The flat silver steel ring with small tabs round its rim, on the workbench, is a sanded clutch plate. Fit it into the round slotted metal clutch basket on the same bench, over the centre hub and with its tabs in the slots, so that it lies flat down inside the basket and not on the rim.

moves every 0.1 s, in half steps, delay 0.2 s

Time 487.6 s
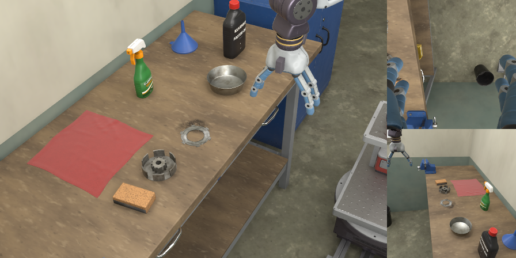C542 R544672469500600500586500448126t518426647i518574647m482574647r482426647e630602508

hold
B502500495
B506500484
B513500468
B519500453
B524500441
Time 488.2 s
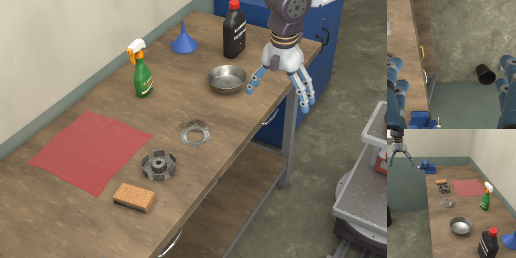C542 R540672473500600500584500446126t518426647i518574647m482574647r482426647e628602509

B527501433
B529503430
B528505430
B526506435
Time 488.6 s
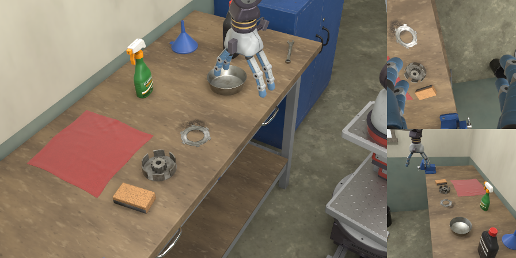C542 R518672493500600500573500431126t518426647i518574647m482574647r482426647e612602513

B522506443
B517505455
B511504469
B505502486
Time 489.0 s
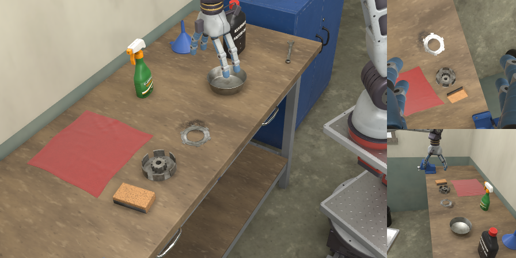C542 R501672517500600500559500419126t518426647i518574647m482574647r482426647e596602519

hold
hold
hold
hold
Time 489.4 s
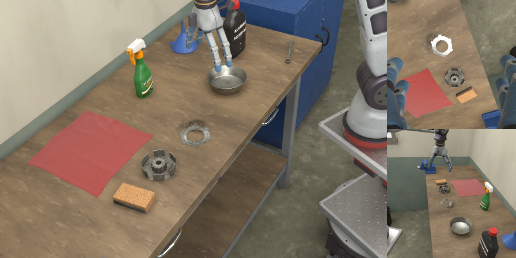C542 R498672522500600500556500417126t518426647i518574647m482574647r482426647e592602521

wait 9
R493508504500502500500t500501500i500499500m500499500r500501500
R484516507500506500500t500504500i500496500m500496500r500504500
R476528512500508500500t500508500i500492500m500492500r500508500
R471538513500508500500t500510500i500491500m500491500r500509500
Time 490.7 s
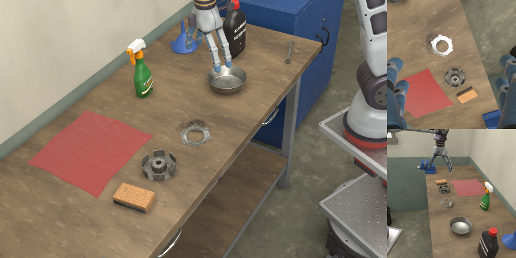C542 R497673523500600500555500416126t518427647i518573647m482573647r482427647e592602521

R465552516500510500500t500510500i500490500m500490500r500510500
R467562517500512500500t500508500i500490500m500490500r500510500
R471570516500512500500t500506500i500489500m500489500r500511500
R478574512500512500500t500505500i500489500m500489500r500511500
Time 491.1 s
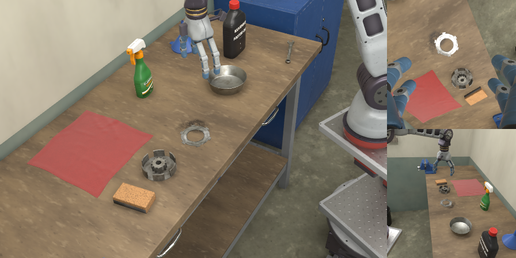C542 R491682526500600500549500413106t518439647i518561647m482561647r482439647e585605522

R484578509501512501500t500506500i500489500m500489500r500511500
R488580508501512501500t500507500i500489497m500489497r500511497
R490578507500512500500t500508500i500489492m500489492r500511492
R490578507499512501500t500508499i500489488m500489488r500511488
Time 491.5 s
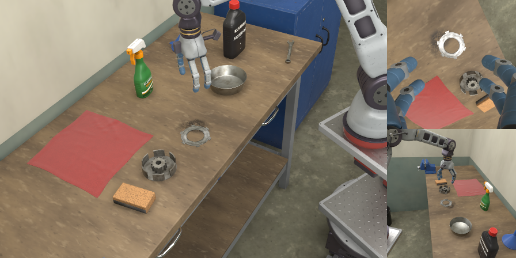C542 R486698528500600500541500409085t518447647i518547647m482547647r482453647e577608523

R488578505499512501500t500508496i500490487m500490487r500510487
R490576504501512501500t500508492i500491491m500491491r500509491
R490578504501510501500t500509489i500495496m500495496r500505496
R491578505500510500500t500509488i500497499m500497499r500503499
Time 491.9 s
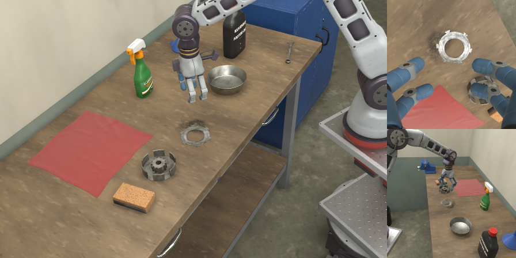C542 R484715529500600500532500405058t518458644i518532633m482532633r482468633e570612524

R490578507500512500500t500510492i500496500m500496500r500504500
R491572505500512500500t500508496
R494562503501510501500t500499503i500495498m500495498r500505498
R496552501501510501500t500503501i500487494m500487494r500513494
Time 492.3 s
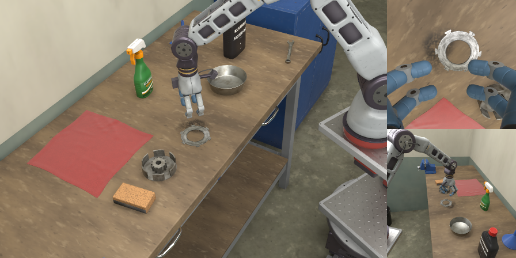C542 R482732530500600500524500403041t518470631i518527631m482527631r482473631e562617525

R497538500500508500500t500497499i500501500m500501500r500499500
R499528501500506500500t500501497i500504502m500504502r500496502
R501514501t500502498i500505503m500505503r500495503
Rt500504499i500503501m500503501r500497501
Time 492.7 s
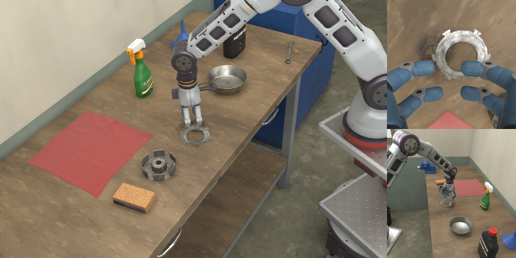C542 R481742531500600500518500402034t518471632i518521629m482521629r482479629e556622525

Ri500501500m500501500r500499500
hold
R500500500
R500510506
R501522510
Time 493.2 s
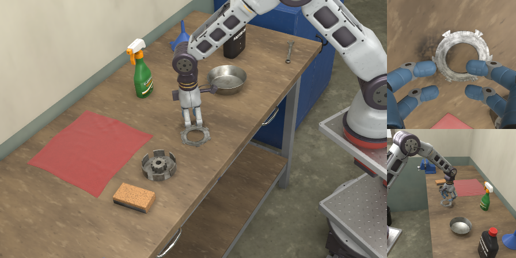C542 R481743531500600501517501401035t518474630i518525630m482525630r482475630e556623526

R501530513
R502532511499500501500
R503534509
R503532506
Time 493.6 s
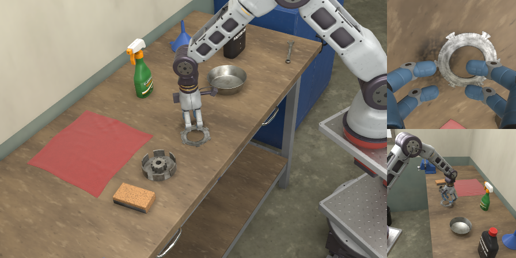C542 R481748533500600500517500401035t518474630i518525630m482525630r482475630e554624527

R503528503
R503524503
R500518503
R497512503
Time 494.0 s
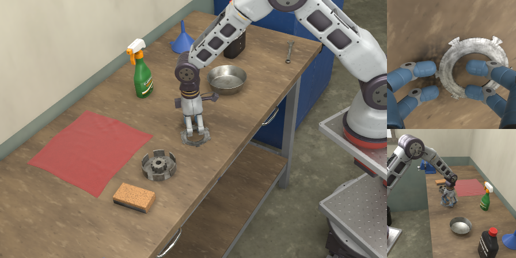C542 R482755534500600500517500401035t518474630i518525630m482525630r482475630e551627528

R497506500
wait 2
Rt500503501i500497501m500497501r500503501
Rt500505501i500496501m500496501r500504501
R500504500i500496501m500495501r500504501
Rt500503500i500495500m500495500r500505500
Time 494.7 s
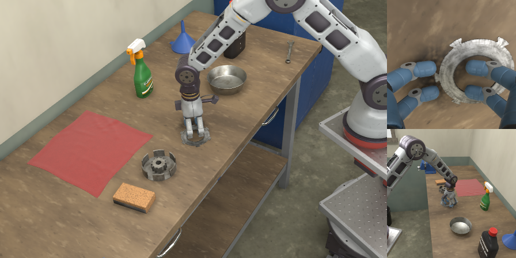C542 R482756534500600500517500401034t518475630i518525630m482525630r482475630e550628528

Rt500502500i500495500m500495500r500505500
Rt500502500i500495500m500501500r500505500
Rt500499500i500499500m500499500r500501500
Rt500501499i500496498m500495498r500504498
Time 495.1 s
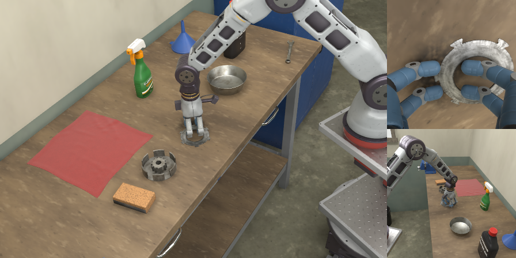C542 R481756534499600500517500401025t518479630i518520630m482520631r482480630e550628528

Rt500503498i500493497m500491497r500507497
Ri500493497m500492497r500508497
hold
R500502500
R500498500
R500492500
R500486500
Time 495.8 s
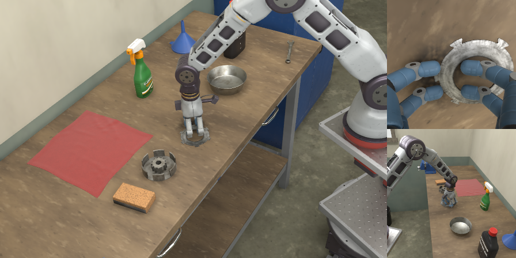C542 R481756534499600500517500401024t518480630i518519630m482520630r482480631e550628528

R500482500
R500476500
R497468497499500499500
R492462494
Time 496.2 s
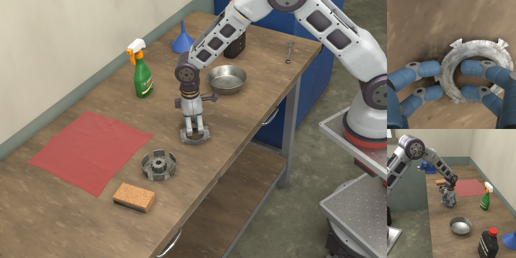C542 R482754534499600500517500401024t518480630i518519630m482520631r482480631e551627528

R486460485
R478462474
R480472475
hold
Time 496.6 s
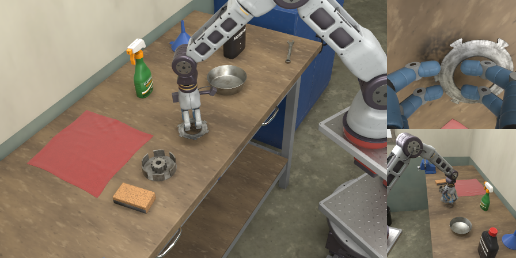C542 R480746533500600499517500401024t518480630i518519630m482520631r482480631e553624527

R497498497
hold
R500500500
R495498494500496500500
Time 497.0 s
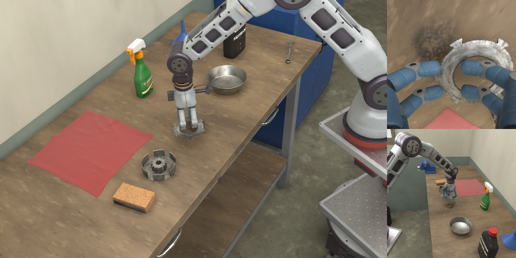C542 R477743530500600500517500401024t518480630i518519630m482520631r482480631e553624525

R484496482500492500500
R470494468500486500500
R459492453500484500500
R451492442500482503500
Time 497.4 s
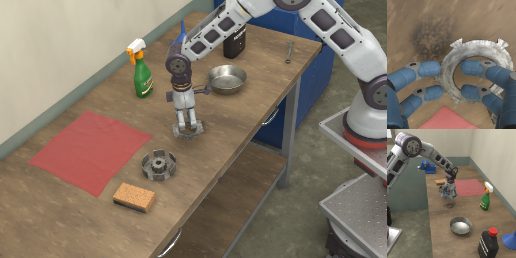C542 R476742528500600500520500402024t518480630i518519630m482520631r482480631e553625524

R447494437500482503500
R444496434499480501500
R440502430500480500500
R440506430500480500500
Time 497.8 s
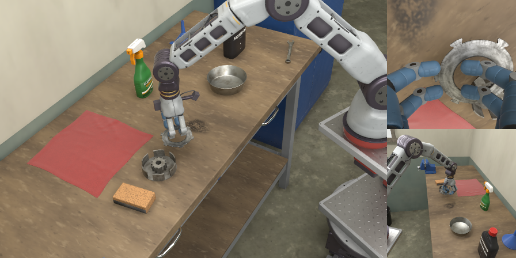C542 R466741516499600500532500405024t518480630i518519630m482520631r482480631e548630519

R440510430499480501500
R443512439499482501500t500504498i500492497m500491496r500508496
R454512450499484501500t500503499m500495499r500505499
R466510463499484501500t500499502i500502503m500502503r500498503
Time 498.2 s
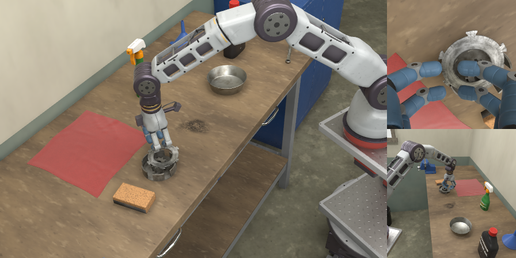C542 R453742502499600500546500411016t518482629i518514628m482514628r482486628e539641511

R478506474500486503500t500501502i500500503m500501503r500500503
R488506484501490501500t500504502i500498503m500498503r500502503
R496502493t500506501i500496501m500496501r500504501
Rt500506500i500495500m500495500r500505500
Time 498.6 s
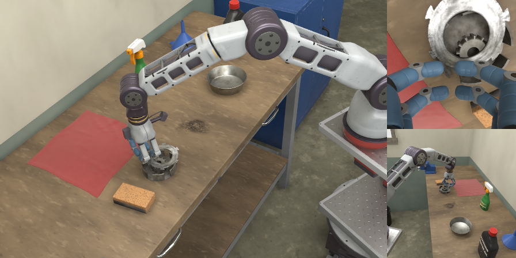C542 R445744493499600499556500417013t518483630i518512630m482512630r482488630e534650507

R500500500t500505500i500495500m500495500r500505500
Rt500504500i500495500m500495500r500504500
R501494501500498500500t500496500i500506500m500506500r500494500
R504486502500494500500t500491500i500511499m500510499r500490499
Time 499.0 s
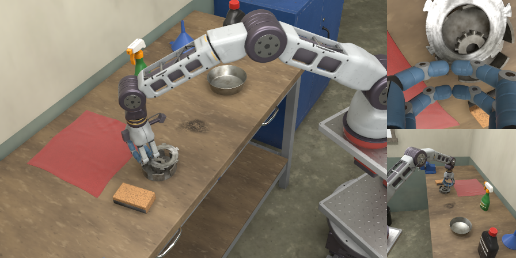C542 R445744492499600500558500418000t518491631i518507631m482507631r482493631e534651506

R507478502501488499500t500489499i500514499m500513499r500487499
R508476503502486496500t500489501i500513500m500513500r500487500
R511476506502486496500t500489501i500512500m500512500r500488500
R517480509503486497500t500489501i500512500m500512500r500488500
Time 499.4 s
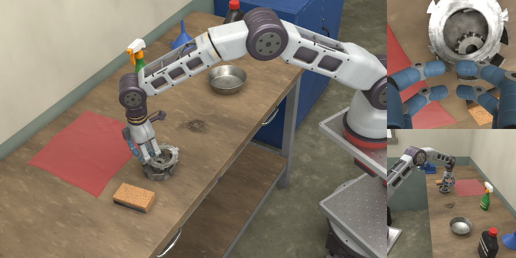C542 R445742492499600500562500421016t518483631i518515630m482515630r482485630e534649506

R521486511501486499500t500489502i500512503m500511503r500488503
R522490509501486499500t500489507i500512508m500511508r500488508
R525494512503486497500t500490511i500511512m500511512r500489512
R527498511503486497500t500490512i500507511m500508511r500493511
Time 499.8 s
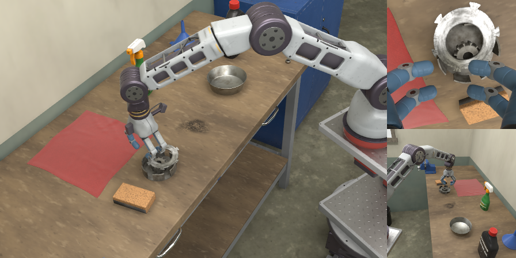C542 R449737494501600501570500428045t518469632i518530631m482530631r482470631e537645507

R526500514503486497500t500490508i500510508m500511508r500490508
R526500514503486497500t500489503i500511504m500511504r500489504
R525502512503486497500t500489501i500512502m500512502r500488502
R524502511501486499500t500489500i500511501m500511501r500489501
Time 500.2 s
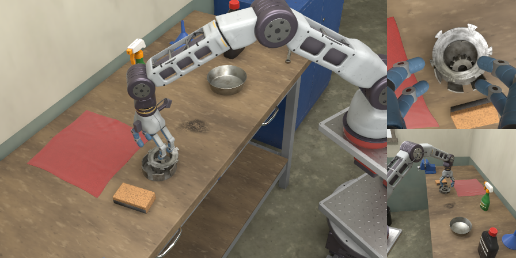C542 R454737497502600503577500436072t518455646i518543645m482544645r482457645e540640508

R519506509500488497500t500489500i500511500m500511500r500489500
R515508508502488496500t500490500i500511500m500511500r500489500
R510514502503488497500t500490500i500511500m500511500r500489500
R506512500501490499500t500492500i500509500m500509500r500491500
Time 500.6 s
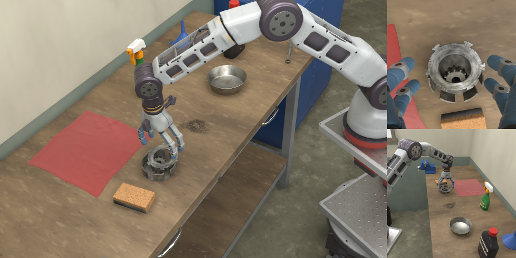C542 R459737499503600505582500443098t518443647i518556647m482557647r482444647e543637509

R503508500501494499500t500495500
Ri500502500
R500500500500498500500
hold
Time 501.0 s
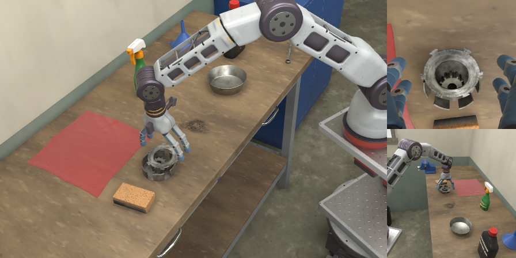C542 R461740500505600506587499450125t519430647i518570647m482570647r482430647e542637508

hold
R500506500
R500512500
R501518501
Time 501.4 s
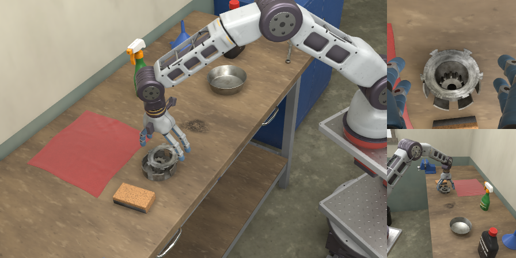C542 R461740500505600506587499451126t519429647i518571647m482571647r482429647e542637508

R501520501
R501518501
R501514501
R499510501
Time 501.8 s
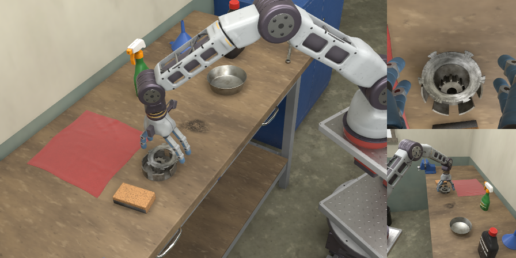C542 R461743500505600506587499451126t519429647i518571647m482571647r482429647e542638508

R499508501
hold
hold
hold
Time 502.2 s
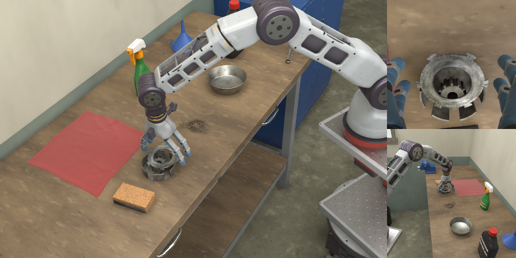C542 R461745500505600506587499451126t519429647i518571647m482571647r482429647e541639508

Rm500497500r500503500
Rm500494501r500506501
Rm500494501r500506501
Rm500494501r500506501
Rm500494501r500505501
Rm500495500r500505500
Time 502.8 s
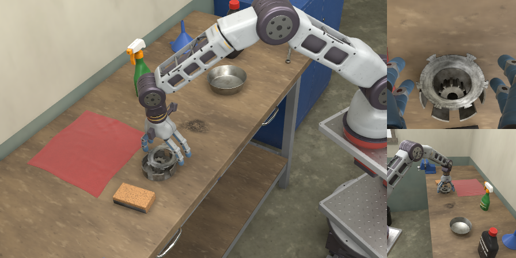C542 R461745500505600506587499451126t519429647i518571647m482565648r482435648e541639508

Rm500495500r500504500
Rm500495500r500505500
Rm500492501r500507501
Rm500490501
Rr500507501
hold
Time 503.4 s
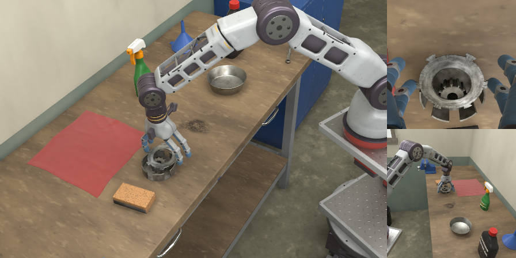C542 R461746500505600506587499451126t519429647i518571647m482560648r482438648e541639508

Rm500492501r500508501
R500496500
R500490500
R500486497500510500500
R500486494499520501500
R498488489497528503500
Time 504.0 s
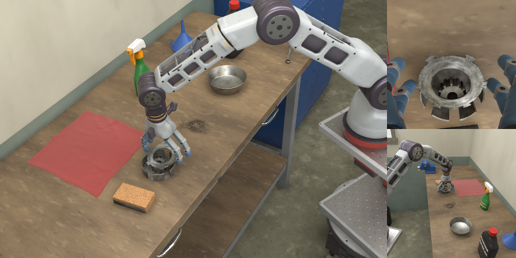C542 R461745500505600506587499451126t519429647i518571647m482560647r482438647e541639508

R495490483496530504500
R494496479497532506500
R497498479497532506500
R496502481496530504500
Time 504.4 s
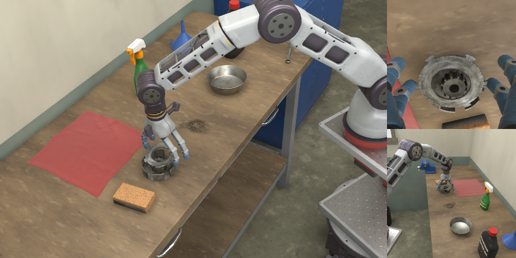C542 R460742498504600504576499435126t519429647i518571647m482560647r482438647e542638508

R495502486496526504500
R496506490497520503500
R500506494499514501500
hold
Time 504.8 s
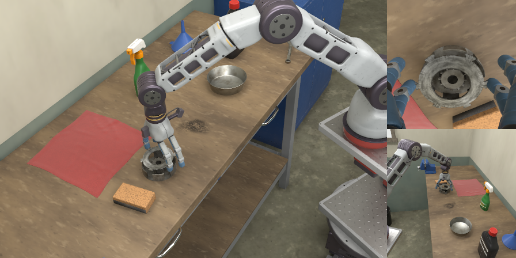C542 R459742494501600501560500420126t519429647i518571647m482560647r482438647e542638507

R500500500
hold
hold
R501504499
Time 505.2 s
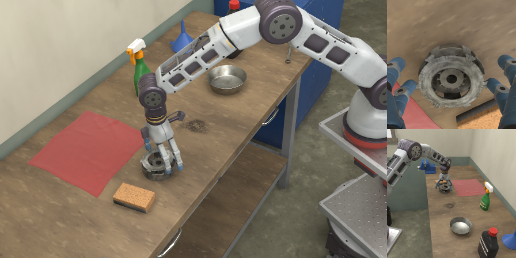C542 R459743493500600500555500417126t519429647i518571647m482560647r482438647e542638507

R503508500
R503514500
R500516500
R499518499
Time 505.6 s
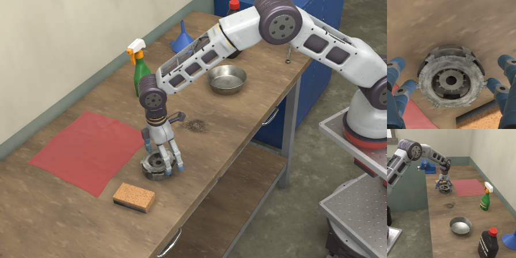C542 R460745493501600500555500417126t519429647i518571647m482560647r482438647e542638507

R500520500
R503522500
R503522500
R500518500
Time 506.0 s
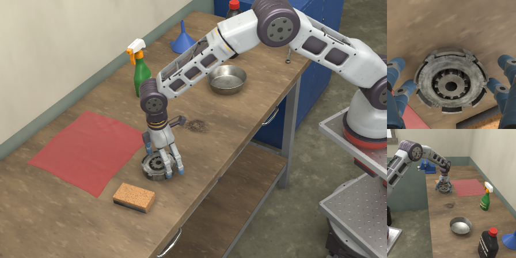C542 R460749493501600500555500417126t519429647i518571647m482560647r482438647e541640507

R499514501
hold
hold
Rm500502501r500500501
